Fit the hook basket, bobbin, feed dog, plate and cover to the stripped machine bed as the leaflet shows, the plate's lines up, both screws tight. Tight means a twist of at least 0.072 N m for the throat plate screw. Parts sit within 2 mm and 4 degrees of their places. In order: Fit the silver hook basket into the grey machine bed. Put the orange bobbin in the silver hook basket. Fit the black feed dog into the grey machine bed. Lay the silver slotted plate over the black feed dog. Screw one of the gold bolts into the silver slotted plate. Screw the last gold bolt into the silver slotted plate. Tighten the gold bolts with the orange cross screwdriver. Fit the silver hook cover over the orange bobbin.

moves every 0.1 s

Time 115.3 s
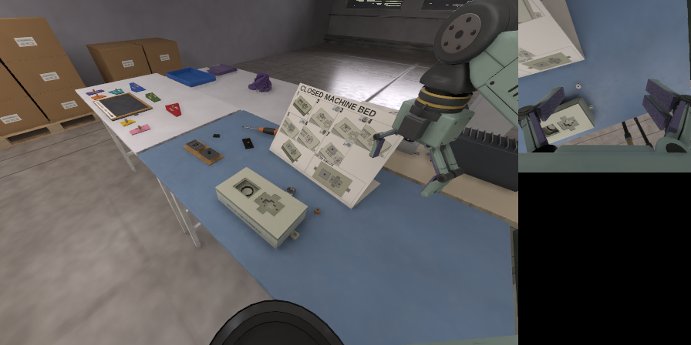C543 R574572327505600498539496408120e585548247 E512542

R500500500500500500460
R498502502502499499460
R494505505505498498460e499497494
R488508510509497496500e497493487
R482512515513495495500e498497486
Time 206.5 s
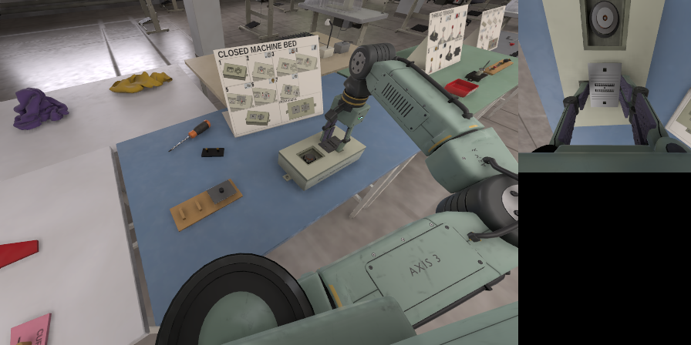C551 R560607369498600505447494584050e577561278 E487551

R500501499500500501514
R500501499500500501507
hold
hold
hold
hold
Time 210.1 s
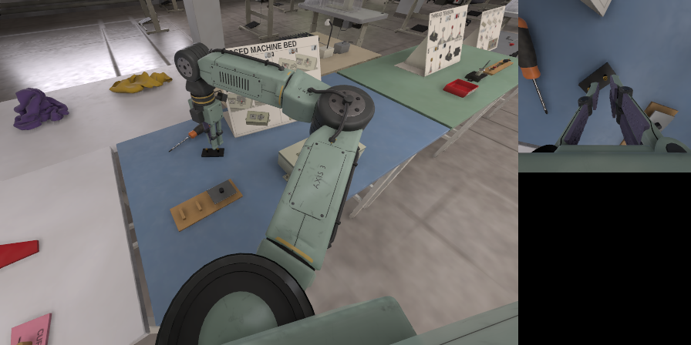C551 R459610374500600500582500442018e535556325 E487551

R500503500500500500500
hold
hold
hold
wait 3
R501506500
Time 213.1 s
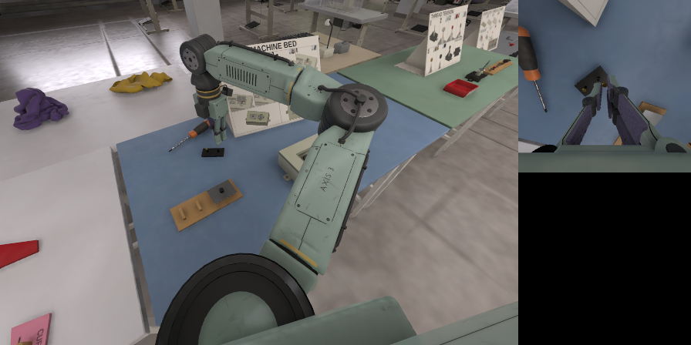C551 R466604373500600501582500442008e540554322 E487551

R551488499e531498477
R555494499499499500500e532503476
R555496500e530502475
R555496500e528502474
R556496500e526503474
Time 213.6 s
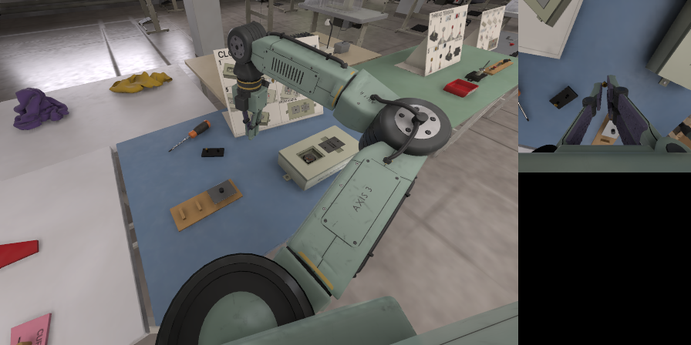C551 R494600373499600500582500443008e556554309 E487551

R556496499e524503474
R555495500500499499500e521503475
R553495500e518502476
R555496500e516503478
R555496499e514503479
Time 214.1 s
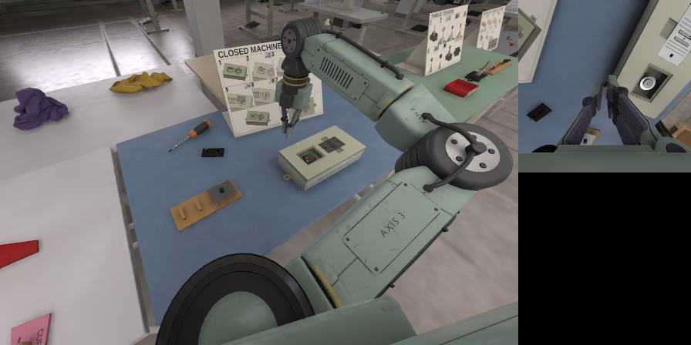C551 R524597373500600500583500444008e567556296 E487551

R555496500500500500500e512502480
R556496500e510501483
R556495499e509501484
R554497499e507502488
R548499500500499499500e505503490
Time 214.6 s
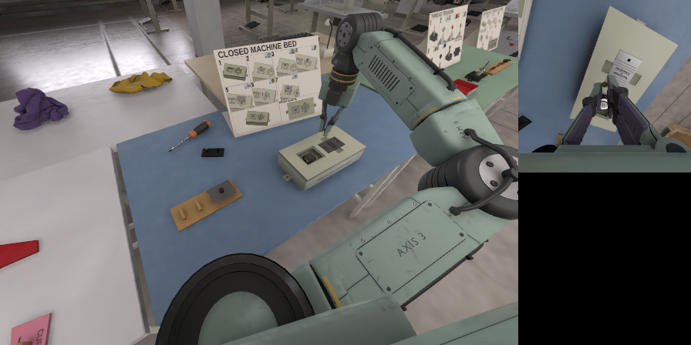C551 R553595372499600500583501444008e572557287 E487551

R538505500e504504494
R523515500e504507495
R512520500
R504519500
R500513501
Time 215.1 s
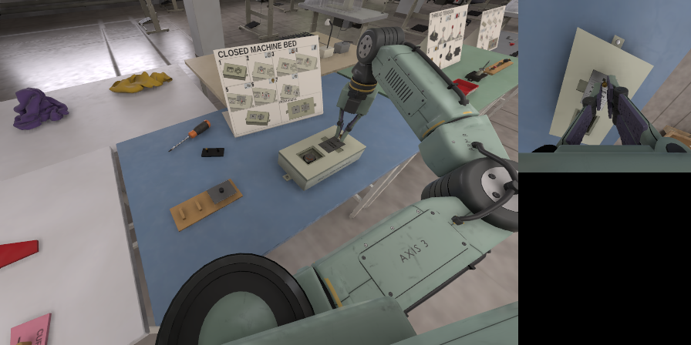C551 R565601372500600500583500445008e574561285 E487551

R499507500
R499504500
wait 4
R500500500
hold
hold
hold
R499501500
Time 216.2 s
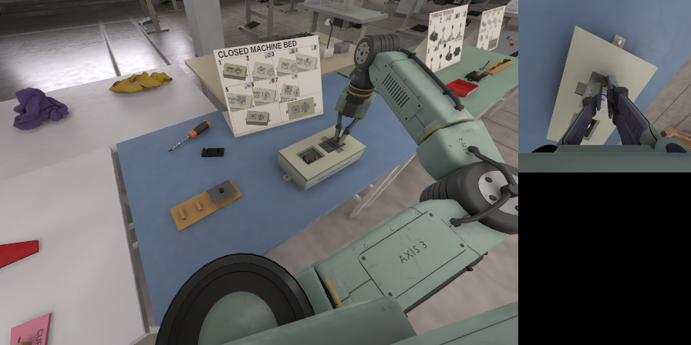C551 R565604372500600500583500445008e575562285 E487551

hold
R500502500
hold
R500501500
R499501500
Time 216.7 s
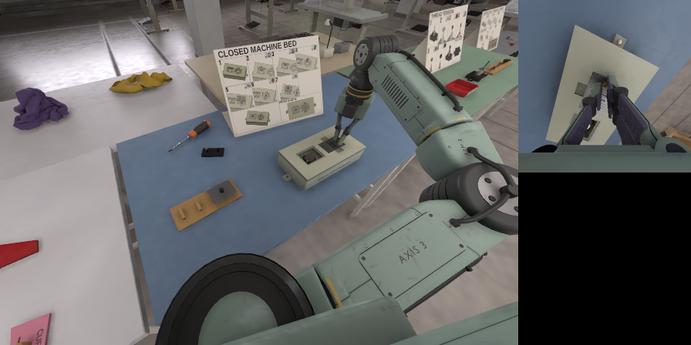C551 R565605372500600500583500445008e575562285 E487551

hold
R500501499
hold
R501501500
hold
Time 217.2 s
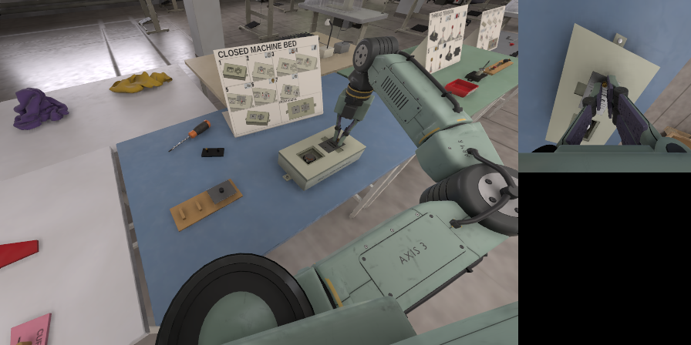C551 R565605372500600500583500445008e575563284 E487551

hold
R500501500
R500502500
R500503500
hold
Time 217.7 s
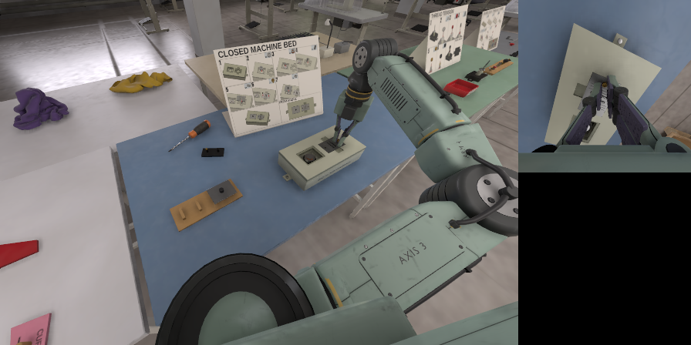C551 R565606372500600500583500445008e575563284 E487551

hold
R499501500500512500500e500497498
R499501501500526500500
R499501502500542500500e499496499
R499501502500553500500
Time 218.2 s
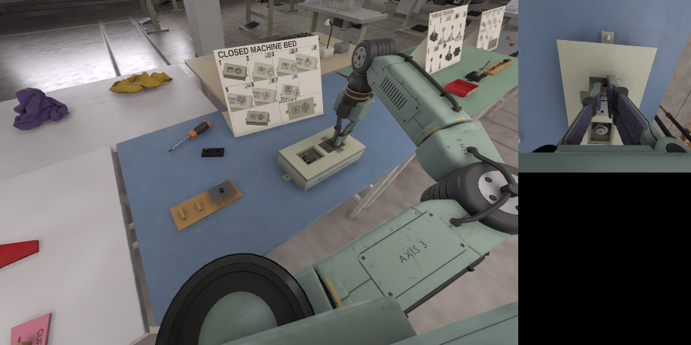C551 R564606373500600500550500413008e575562284 E487551

R499501503500559500500e498493501
R499501503500558500500
R500501503500559500500e497491502
R501501503500559500500
R502501503500560500500e497492502
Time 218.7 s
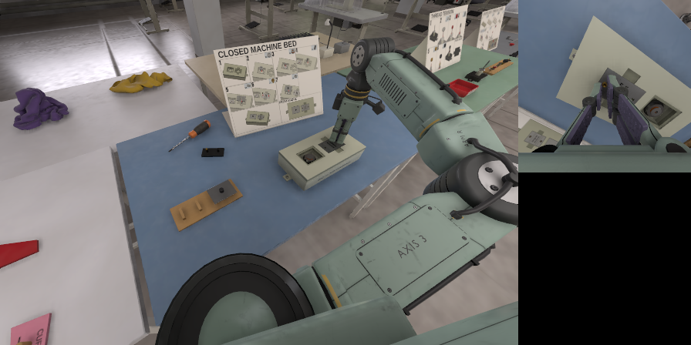C551 R564606375500600500446500416008e574558285 E487551

R502501502500559500500
R503501502500559500500e498493499
R503501501500559500500
R503501501500560500500e498492498
R503501500500558500500
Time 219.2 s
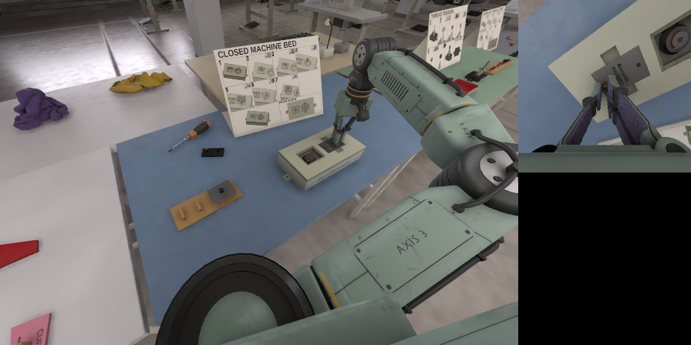C551 R566606375500600500400500499008e572554286 E487551

R503501499500558500500e498490498
R503500498500560500500
R502500498500559500500e497488497
R502500497500560500500
R501500497500558500500e501500498
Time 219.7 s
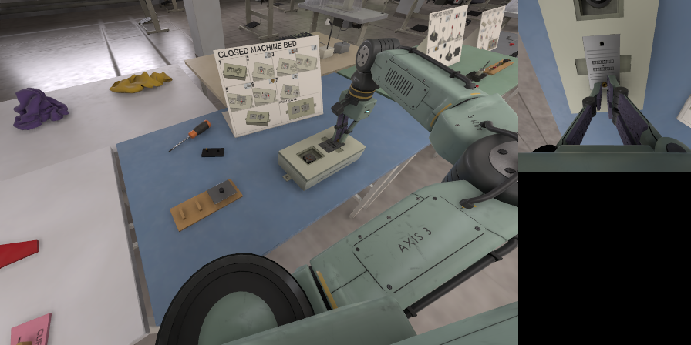C551 R567606374500600501463499593008e571549284 E487551

R501500497499559500500
R500500497499559500500
R499500497500560500500e502501497
R499500497500559500500
R498500497500557500500
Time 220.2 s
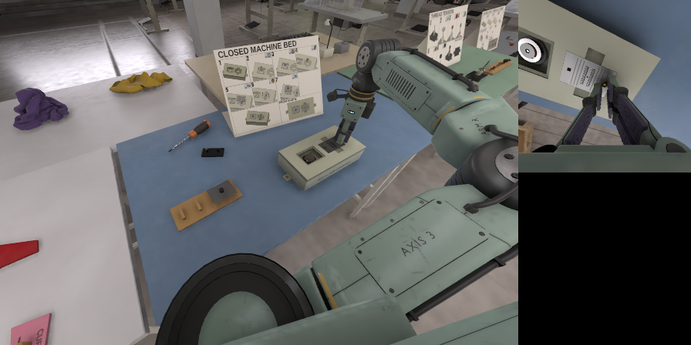C551 R567606373500600500556500583008e572550282 E487551

R498500498500546500500e497490498
R498500499500535500500
R499500500500519500500
hold
R500500500
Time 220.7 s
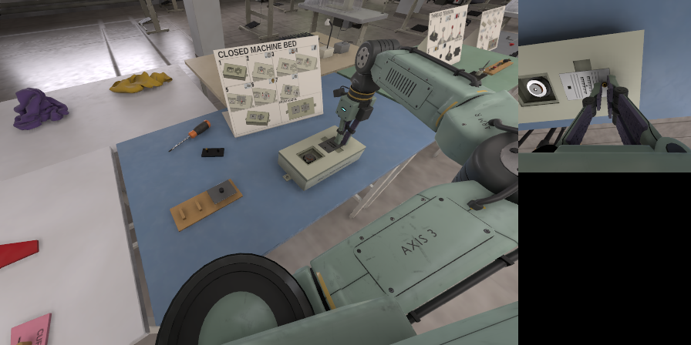C551 R566606372500600500590500543008e571547282 E487551

hold
R500500500500500500514
R500500500500500500506
hold
hold
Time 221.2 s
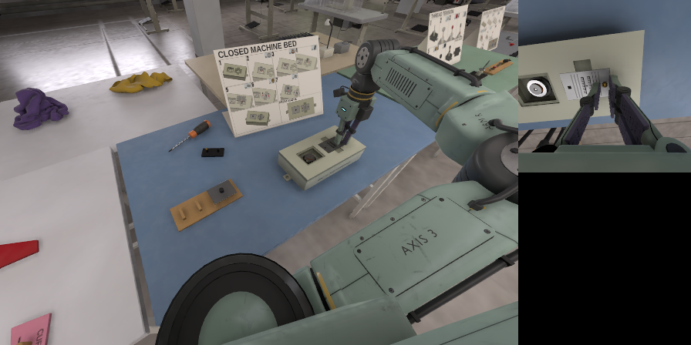C551 R566606372500600500590500543014e571547282 E487551

R500500500500498500500
R501500500500488500500
R501500501500475500500
R502500502500460500500e502507502
R502500502500448500500
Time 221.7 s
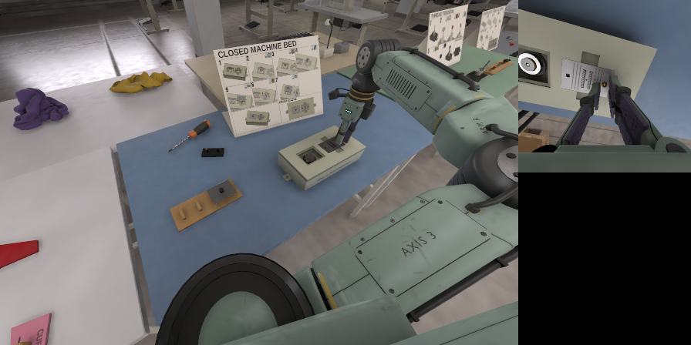C551 R567606373500600500562500579014e572549282 E487551

R501500502500443500500e502510504
R500500503500442500500
R500499504500441500500e501509505
R500500503500440500500e501508505
R499500503500441499500
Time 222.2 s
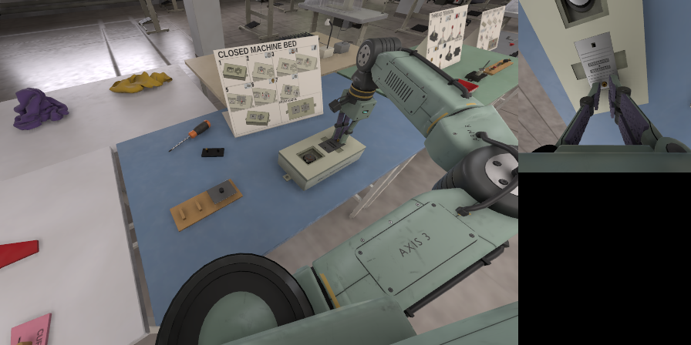C551 R567606374500600500460500592014e573554284 E487551

R498501503500440500500e501510503
R498501502500441500500
R498500501500442500500e500505504
R497500501500440500500
R496500501500441500500e500505503
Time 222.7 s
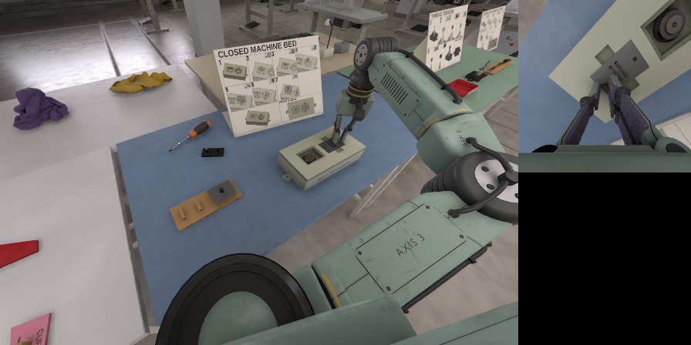C551 R566606375499600500400499506014e573559286 E487551

R497500500500441500500e501506500
R497500499501440499500
R497500498500442500500e502507498
R498500498500441500500
R499500498500441500500e501504500
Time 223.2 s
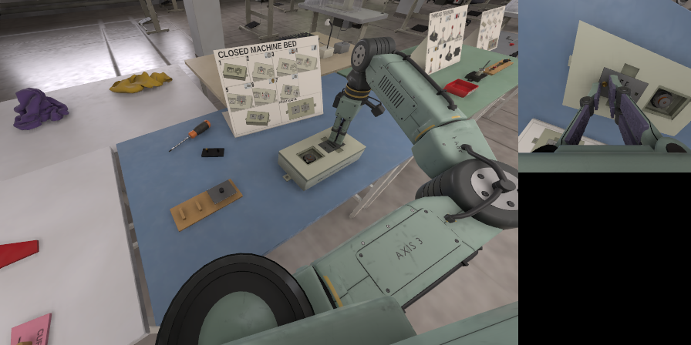C551 R564606374500600500448500415014e574562286 E487551

R499501497500440500500
R499500497500440500500e501503499
R500500497500440500500
R501500497500441500500e502504497
R501500497500441500500
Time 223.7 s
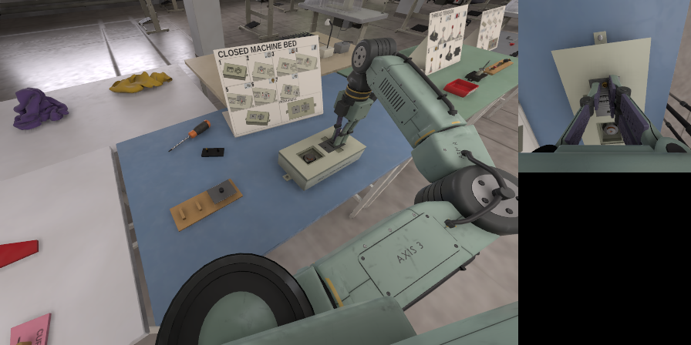C551 R565606373500600500553500415014e575565285 E487551

R502500497500440500500e502504497
R502500498500444500500
R502500499500454500500e501503498
R502500500500465500500
R501500500500482500500
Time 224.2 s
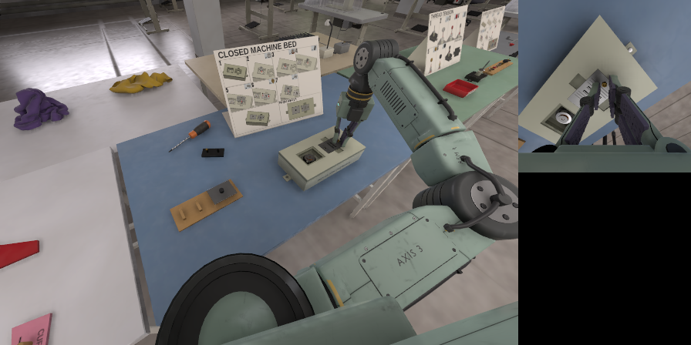C551 R566607372500600500598500482014e576567285 E487551

R500500500500494500500
hold
hold
R500500500500501500486
hold
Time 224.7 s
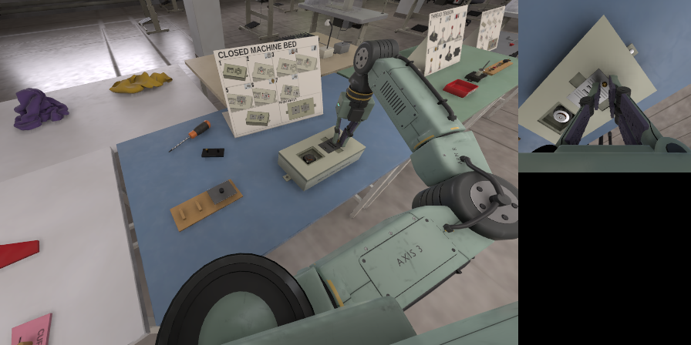C551 R566607372500600500599500484014e576568285 E487551

hold
hold
hold
hold
R500500500500502500500
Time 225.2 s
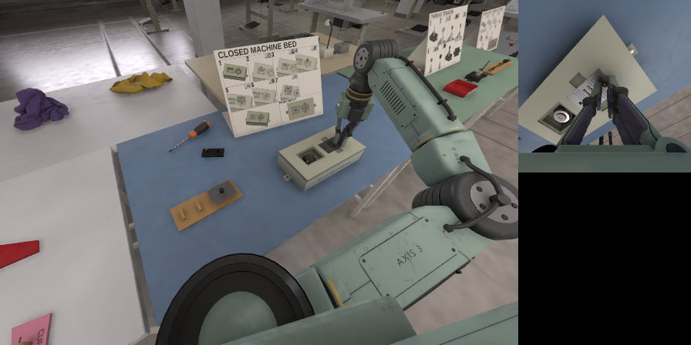C551 R566607372500600500599500483008e576568285 E487551

R499500500500512500500
R498500500500525500500e499491499
R498500501500541500500e498481496
R498500501500553500500e498483496
R498500502500558500500e498489499
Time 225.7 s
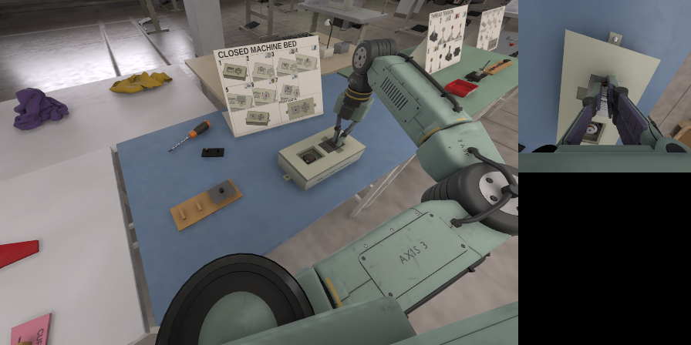C551 R565606372500600500574500433008e575562284 E487551

R498500503500560500500
R499500503500560500500e497492503
R499500503500561500500
R500500503500560500500e497491501
R501500503500559500500
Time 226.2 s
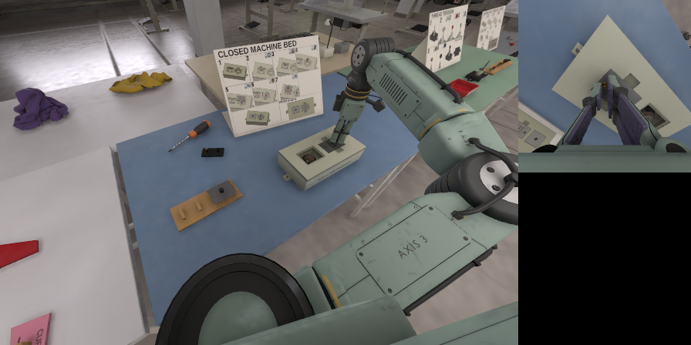C551 R564606374500600500463500407008e574558285 E487551

R502500503500560500500e497492501
R502500502500559500500
R503500502500559500500
R503500501500561500500
R503500500500560500500e499494499
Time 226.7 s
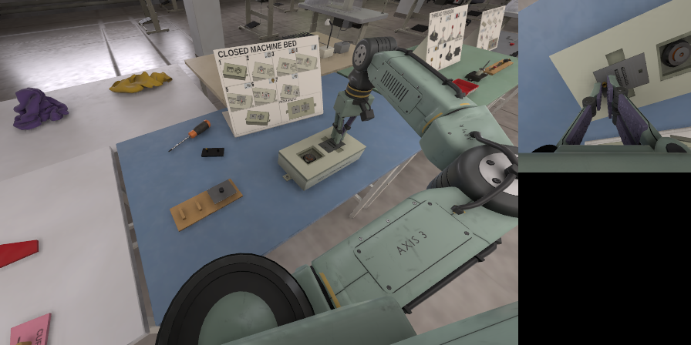C551 R566606375500600500400500492008e573555286 E487551

R503500500500559500500
R503500499500559500500e498490498
R503500498500560500500
R502500498500559500500e497489497
R502500497499560500500
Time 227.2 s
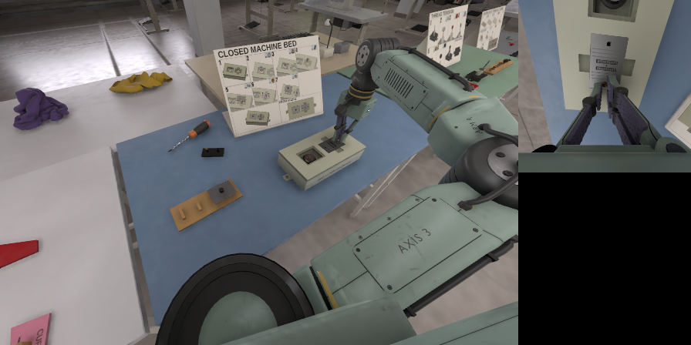C551 R567606375500600501439499579008e572551284 E487551

R501501497499559500500
R500501497500560500500e502501497
R500501497500560500500
R499501497500560500500
R499501497500561500500
